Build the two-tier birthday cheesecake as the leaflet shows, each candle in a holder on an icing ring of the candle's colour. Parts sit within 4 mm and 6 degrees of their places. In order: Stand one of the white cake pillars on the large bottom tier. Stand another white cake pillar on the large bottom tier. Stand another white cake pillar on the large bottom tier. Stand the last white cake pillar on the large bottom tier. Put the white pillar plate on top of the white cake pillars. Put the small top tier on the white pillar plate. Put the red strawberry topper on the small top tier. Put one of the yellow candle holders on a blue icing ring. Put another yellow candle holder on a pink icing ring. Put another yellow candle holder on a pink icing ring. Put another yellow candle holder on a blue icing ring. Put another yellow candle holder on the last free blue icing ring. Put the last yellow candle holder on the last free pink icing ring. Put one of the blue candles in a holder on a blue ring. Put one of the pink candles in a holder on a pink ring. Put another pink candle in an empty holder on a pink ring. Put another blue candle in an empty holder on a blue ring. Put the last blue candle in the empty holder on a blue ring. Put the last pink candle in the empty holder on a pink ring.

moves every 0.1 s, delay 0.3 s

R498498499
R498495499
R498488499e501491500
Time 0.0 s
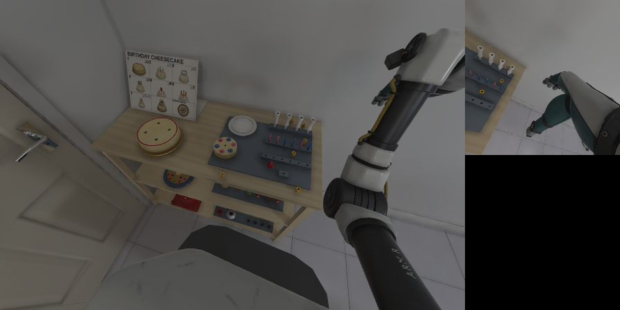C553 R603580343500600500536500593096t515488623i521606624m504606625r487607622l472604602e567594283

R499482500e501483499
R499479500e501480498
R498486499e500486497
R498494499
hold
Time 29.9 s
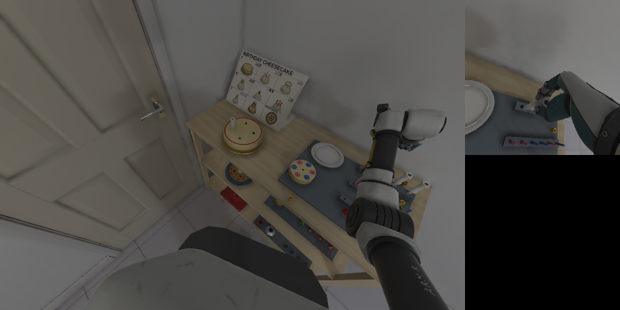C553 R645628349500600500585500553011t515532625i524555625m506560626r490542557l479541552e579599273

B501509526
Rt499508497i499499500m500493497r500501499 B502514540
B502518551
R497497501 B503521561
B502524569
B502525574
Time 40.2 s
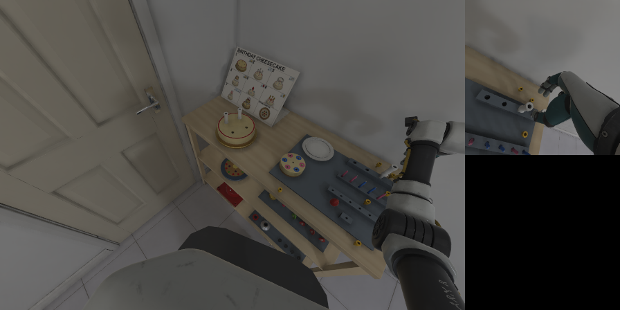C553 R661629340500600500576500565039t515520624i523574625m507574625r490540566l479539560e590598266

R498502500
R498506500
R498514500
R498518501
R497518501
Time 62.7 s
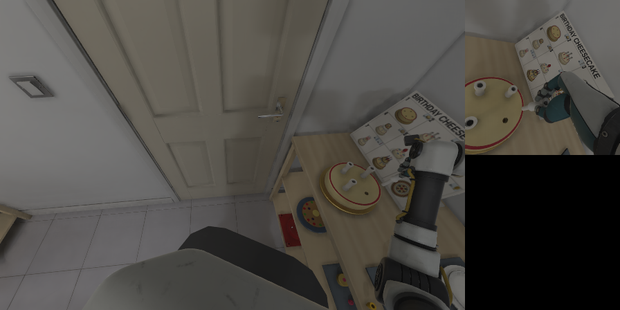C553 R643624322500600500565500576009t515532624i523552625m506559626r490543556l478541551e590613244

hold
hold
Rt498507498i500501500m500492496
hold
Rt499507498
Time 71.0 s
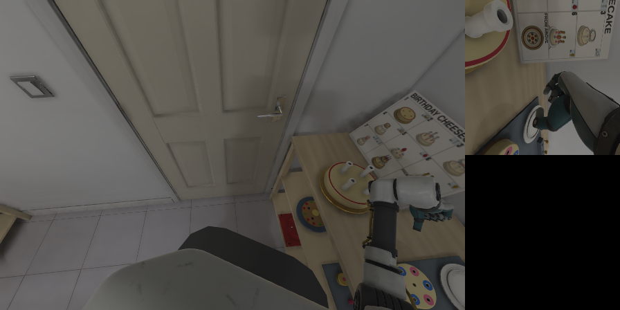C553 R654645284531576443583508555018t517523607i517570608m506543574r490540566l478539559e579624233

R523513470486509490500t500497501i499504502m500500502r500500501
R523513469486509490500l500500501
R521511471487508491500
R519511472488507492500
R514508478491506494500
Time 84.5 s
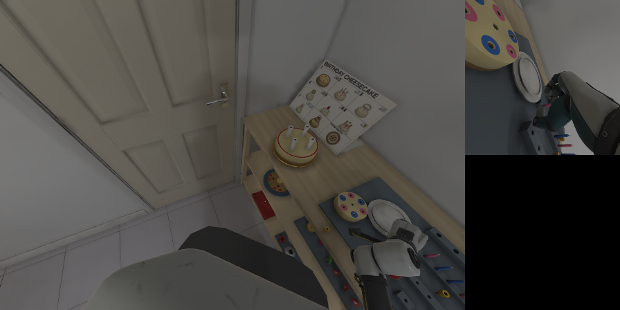C553 R642661277555583490556473578016t517525606i517569608m506543574r490540566l479539560e570624190

R506497488486493487500
R505497488487493487500
R505497488487492487500
R506497489487492487500
R506497489487493488500
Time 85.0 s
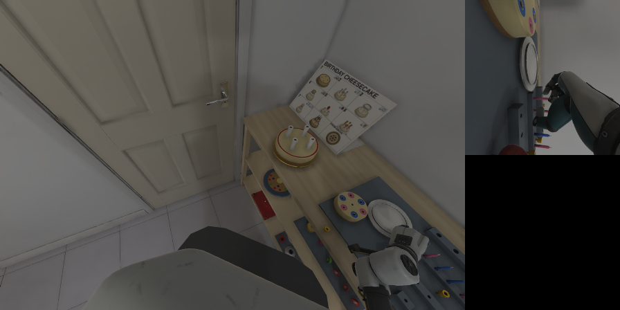C553 R646659271574565481540482590016t517525606i517569608m506543574r490540566l479539560e571621186

R505498490488494489500
R503498493491496492500
R502498496495497495500
R501498498
R500499500499500499500
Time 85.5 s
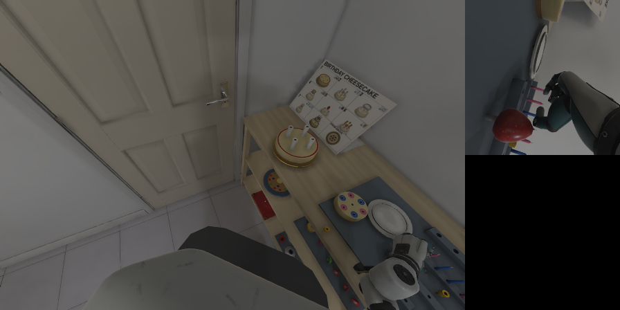C553 R650657264588542479525496597016t517525606i517569608m506543574r490540566l479539560e574618180

hold
hold
hold
hold
hold
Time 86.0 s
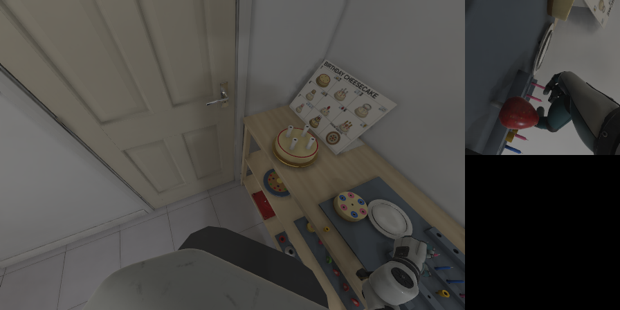C553 R650657263591536479522500597016t517525606i517569608m506543574r490540566l479539560e574617179

R501499502
hold
R500499502
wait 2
R498499502501500501500
R498499504503501503500
R496499507506503506500
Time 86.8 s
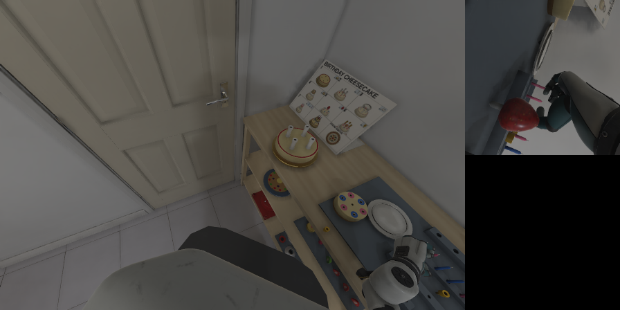C553 R651657263591536479523500597016t517525606i517569608m506543574r490540566l479539560e575617179

R495498510508504509500
R493499512511505511500
R493500513512506512500
R493501513513507513500
R494500514513506514500
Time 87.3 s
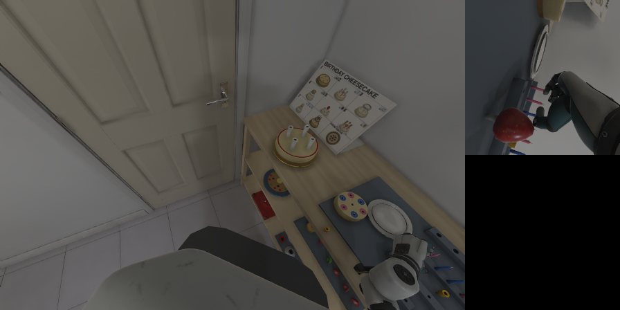C553 R649658266587545479526494596016t517525606i517569608m506543574r490540566l479539560e574618181

R493500513513506514500
R494500513512506513500
R493501513513507513500
R494501512513507513500
R494501512513506513500
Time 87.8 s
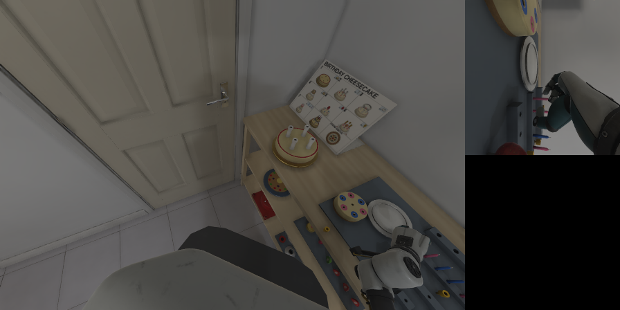C553 R646659272571568483539481590016t517525606i517569608m506543574r490540566l479539560e573621185

R494501512512506513500
R494501512512506513500
R494500512513506514500
R495501512513506514500
R495502511513506513500
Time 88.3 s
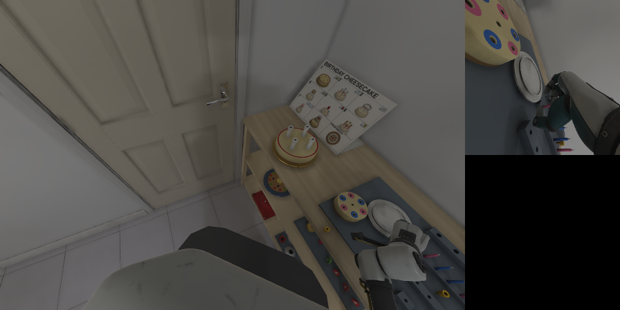C553 R642661278551586494555473579016t517525606i517569608m506543574r490540566l479539560e573622188

R494502511512506512500
R494502509510505511500
R495502507508504508500
R497501505505503505500
hold
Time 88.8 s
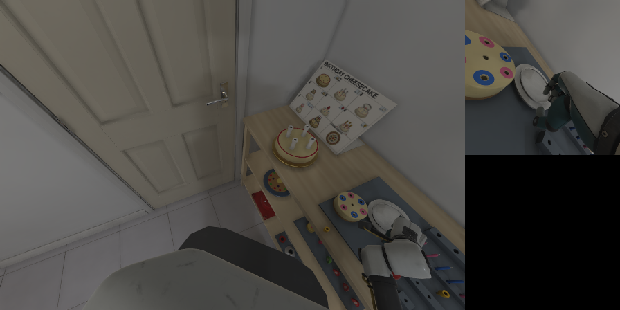C553 R639663284529595510570471566016t517525606i517569608m506543574r490540566l479539560e575622190

R499499502501500501500
hold
hold
R500503500
R500507501
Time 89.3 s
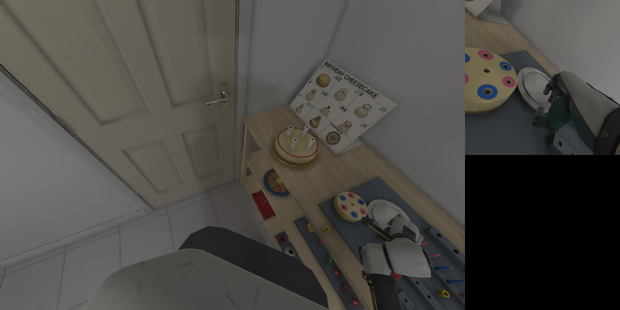C553 R637664287522596517575472560016t517525606i517569608m506543574r490540566l479539560e575622191

R500510501
R499511502
R499510501
R499506501
R499502501
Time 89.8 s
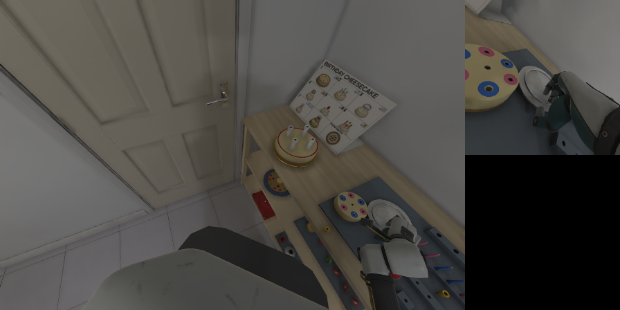C553 R637667287521596518575472560016t517525606i517569608m506543574r490540566l479539560e574623191

hold
hold
Rt501505500i501495500
hold
Ri500495500
Rt500502500i500495500
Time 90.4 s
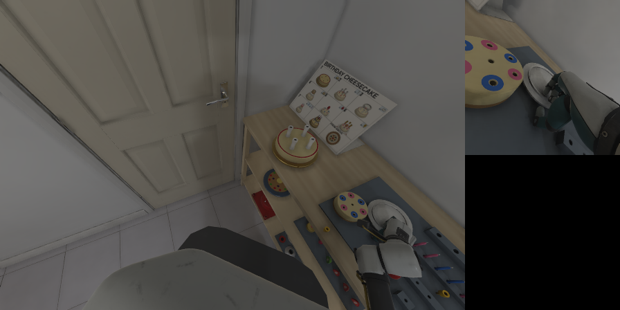C553 R637670287521596518575472560016t517525606i517569608m506543574r490540566l479539560e572624193

Rt500501500i501495500
R499500500t500502500i501495500
Rt500503500i500500499
Rt500504500i500501500
Rt500501499i500497499
Rt500501498i501494498m500500498r500500498l500500498
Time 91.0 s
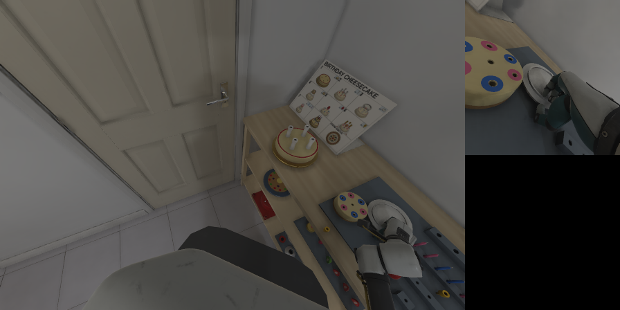C553 R637670287522596518575472560007t518531606i518562608m506543574r490540566l479539560e572624193

Rm500500497r500500497
Rt500503499i501494498m500500497l500500497
Rm500500497r500500497
Rt500504498i501494498m500500497l500500498
Rt500505498i501493498m500500497r500501498l500501498
Rt500506497i501492497m500500497r500501498
R499499500t500507497r500501498l500501498
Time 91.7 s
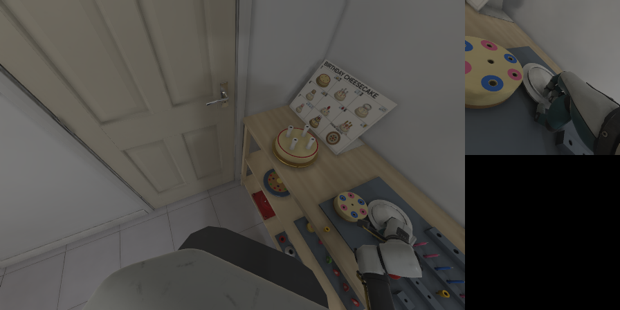C553 R637670287522596518575472560006t518532606i518561607m506543571r490540563l479539557e572624193

R499498500t500508496i501491496m500501498r500501498
R499495500m500501498r500501498l500500498
R499493501501500498500t501509496i502490496m500501498r499501498
R499491501502500496500t501510495m500500498r499501498l500501498
R499491500504500495500t501511495i502489495m500500498
R499490500505500494500
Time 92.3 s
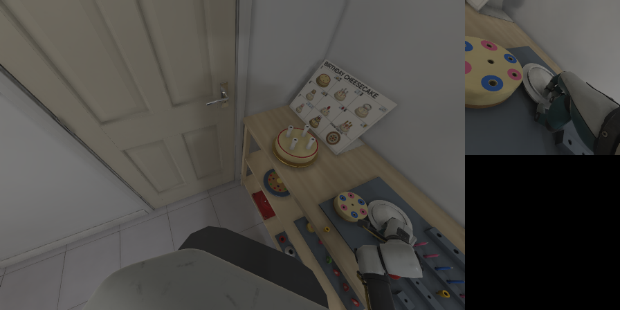C553 R637670287521596518575472560006t518532606i518561608m506544566r490542559l478541554e573624192

R499490500506500493500i502488493r500501499
R499490501506500493500
R498489500505500493500
R498488500505500493500
R497487499506500493500
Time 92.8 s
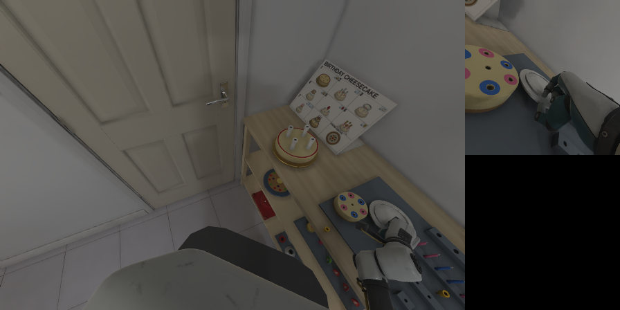C553 R637665287530592524572461558004t518533605i518561609m506544564r490543557l478542552e572623189

R497487500506500493500
R496486500505500494500
R498487502503500496500
R500490504t500508498i503486491m500501499r500500499l500500499
R502492507501500499500
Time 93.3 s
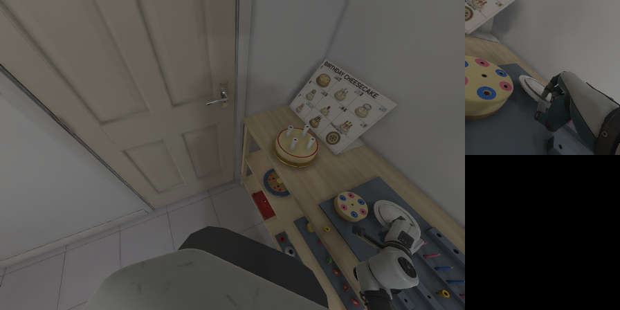C553 R637660287541585533567448553004t518534605i518561610m506544564r490543557l478542552e572621185

R503491510
R504488514
R506484518
R507481521
R508480524
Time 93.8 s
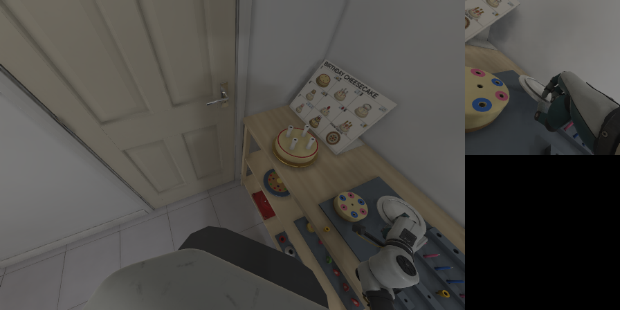C553 R638655289544582536565443551004t518534605i518561610m506545563r490543556l478542551e573621185

R508478527499501500500
R509476529
R509476529
R509478528t499507498i503486489
R509480525
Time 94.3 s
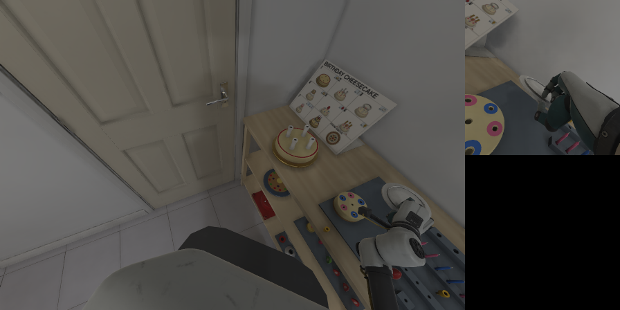C553 R642646300544583535565444551004t518534605i518561610m506545563r490543556l478542551e574625197

R507482521
R506485517
R504487514
R502491510500501500500
hold
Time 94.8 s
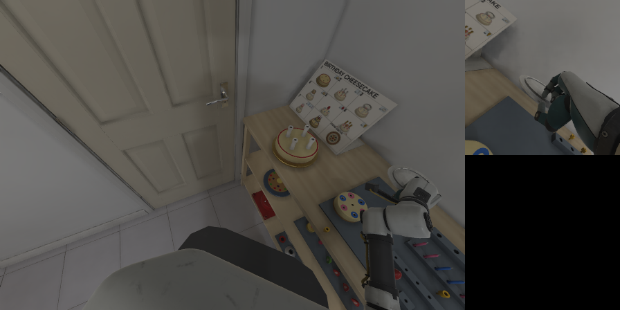C553 R647636313544583534565444551005t518534605i518561610m506545563r490543556l478542551e575627213

hold
hold
hold
hold
R499497499
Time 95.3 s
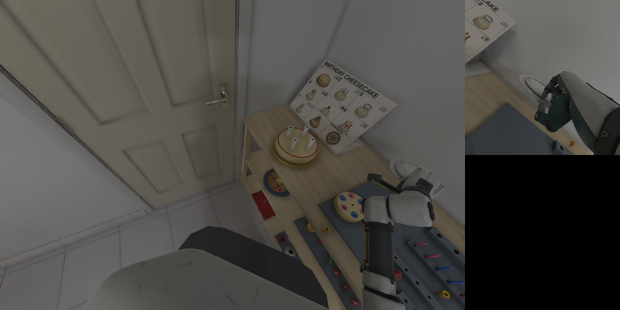C553 R648633317544583534566445551005t518534605i518561610m506545563r490543556l478542551e576627219

Rt499507499i503485489
hold
hold
B499502504
Rt504508498i495488490 B495507515
B490514531
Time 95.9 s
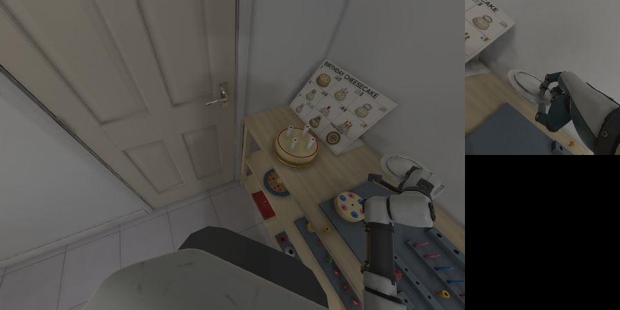C553 R648633317544583534566444551004t515533606i526559609m506545563r490543556l478542551e576626219

R495496499 B484521547
Rt505508497i492489489 B480527560
B478530567
Rt506508497 B477531570
B477531568
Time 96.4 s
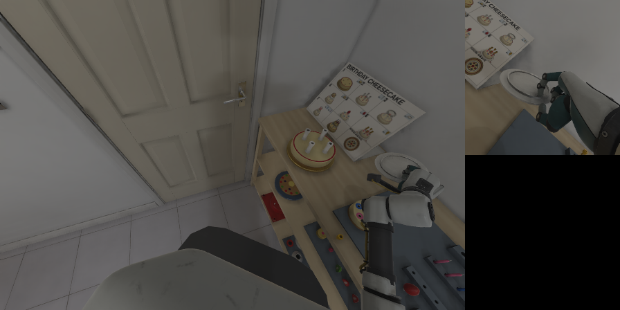C553 R647633317544583534566445551003t515533606i529558609m506545563r490543556l478542551e575627217

B479528562
B483523551
Rt506509497i492487490 B488516537
B493509521
hold
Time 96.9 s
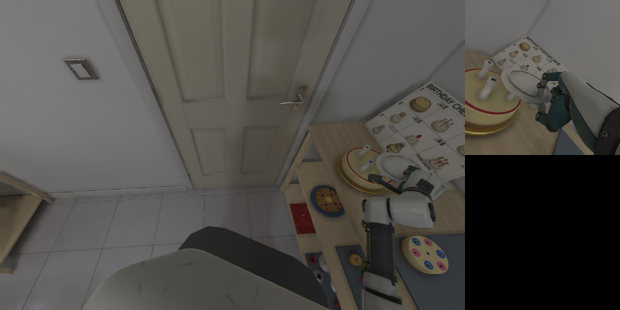C553 R649633316544583534566444551003t516533606i529558609m506545563r490543556l478542551e578626217

hold
hold
hold
hold
hold
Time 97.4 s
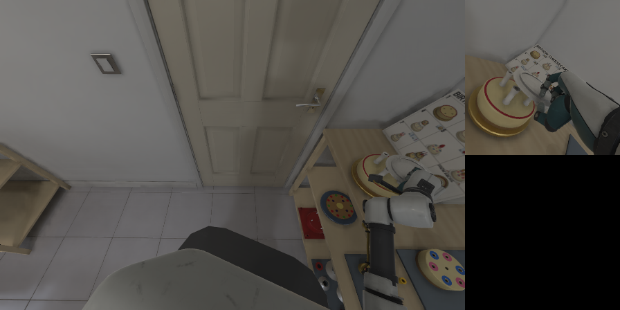C553 R649633316544583534566445551005t519533606i523560610m506545563r490543556l478542551e576626219

hold
hold
hold
R500498503
R500497506500501500500
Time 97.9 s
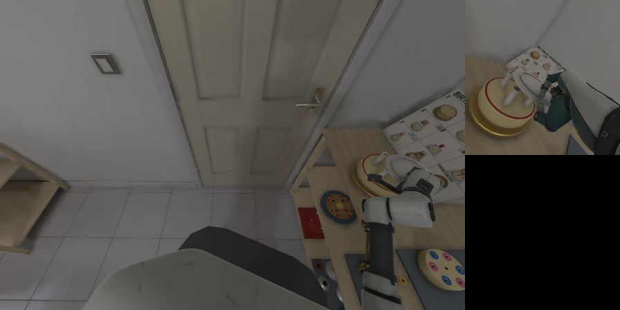C553 R648633317544583534566444551005t519533606i523560610m506545563r490543556l478542551e576627219

R501496512501502500500
R503497516501503499500
R505499522501504499500
R506500525501504499500
R505503524501503500500
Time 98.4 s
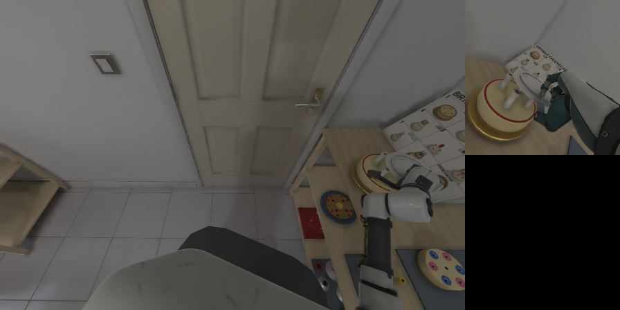C553 R649633320545583534567444549005t519532606i523560610m506545563r490543556l478542551e575627222

R504507519500503500500
R502508511
R500507506501501499500
hold
R499500500
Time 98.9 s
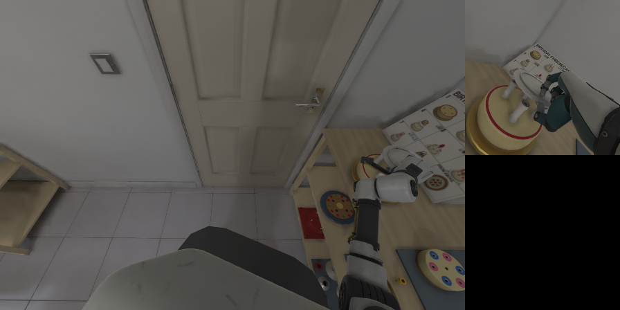C553 R652635331547583531570444545005t519532606i523560610m506545563r490543556l478542551e573625236

hold
hold
hold
R499500499500501498500
R500503498499501497500
R499505498
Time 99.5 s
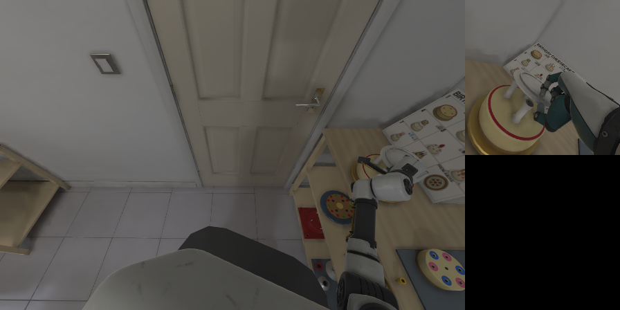C553 R653637332547582531569443544005t519532606i523560610m506545563r490543556l478542551e572625238

R499504498500500499500
R499504499
R499504499
R499503500
R499502500
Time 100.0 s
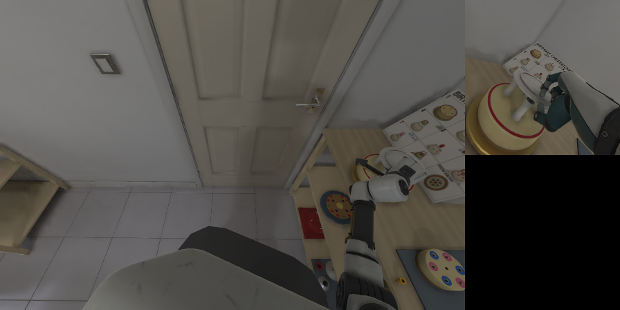C553 R653640331550581530568442544005t519532606i523560610m506545563r490543556l478542551e572625238

R499500500
hold
Rt503510496i498486490
hold
hold
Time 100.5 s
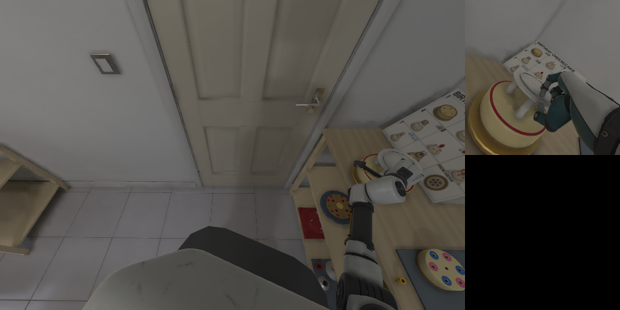C553 R653642332550581530568442544005t519532606i523560610m506545563r490543556l478542551e572625238

hold
Rt502506498i497491493
Rt500501500i499499500
Rt500498500i501502500
Rt500495501i502504500
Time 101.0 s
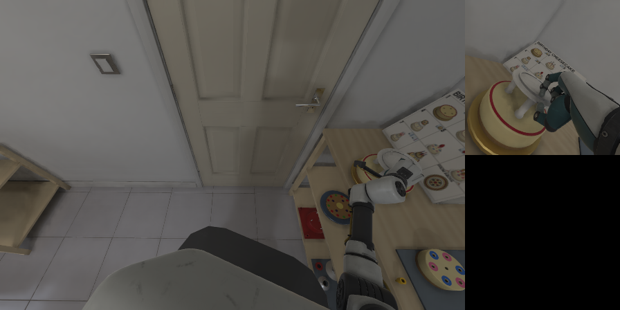C553 R653642332550581530568442544005t520532606i524560610m506545563r490543556l478542551e572625238

Rt499491500i501511499m500499502r500499502l500499501
Rt498491501i498511499m500498506r500497503l501499504
R499499499t498495500i494507498m500498507r500497505l501497504
Ri495502499m500499507r500499506l501499505
Rt499501499i495499499m500500506r500500505
